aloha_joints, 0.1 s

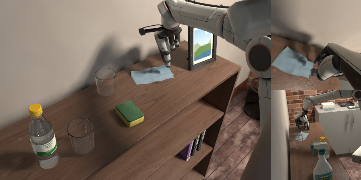R joints -28 18 85 -40 61 8, 659 251 1012, -7 -23 -97, 98 17 -11, 10, tips 21 44 176, 22 88 178, 9 62 105, -14 57 94, -30 56 85. Torso joints 423. Camera -340 378 1631, 79 0 -62, 3 -100 3
[-0.496, 0.311, 1.482, -0.707, 1.068, 0.135, 0.07, 0.021, 0.044, 0.176, 0.022, 0.088, 0.178, 0.009, 0.062, 0.105, -0.014, 0.057, 0.094, -0.030, 0.056, 0.085, 0.423]

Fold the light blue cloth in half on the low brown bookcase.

[-0.499, 0.330, 1.483, -0.722, 1.050, 0.158, 0.07, 0.021, 0.044, 0.176, 0.022, 0.088, 0.178, 0.009, 0.062, 0.105, -0.014, 0.057, 0.094, -0.030, 0.056, 0.085, 0.423]
